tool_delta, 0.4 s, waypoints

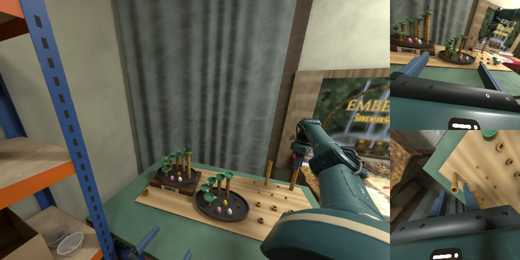R 512 368 562, 0 100 0, -80 0 -60, 36. L -70 417 251, 54 -7 84, 84 0 -54, 110. Base. Head -38 18. Camera 528, 0 31 95, 100 0 0

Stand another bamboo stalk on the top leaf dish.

R500500502500500500499 L500500500
